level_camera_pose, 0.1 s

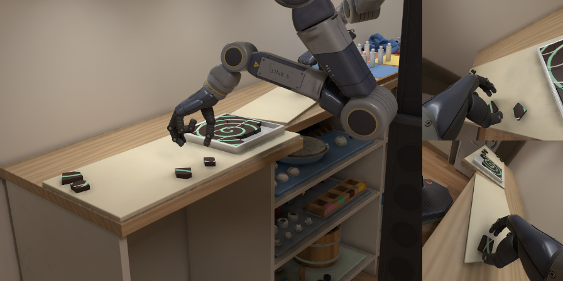R 335 487 1909, -2 100 0, -83 -1 -56, 48, tips 15 16 125, 23 78 126, 6 78 125, -10 40 66, -21 39 59. L -56 448 1258, -2 100 0, 97 2 -24, 45, tips 15 -17 124, 24 -76 125, 6 -76 125, -10 -40 66, -21 -39 59. Base. Camera 532, -1 34 94, 100 4 0
R584622727498600500417499444048t500500500i500500500m500500500r500500500l500500500 L486612565498600500597502476045t500500500i500500500m500500500r500500500l500500500 B500500500

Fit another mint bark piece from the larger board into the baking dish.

L484613561498600500599502490045
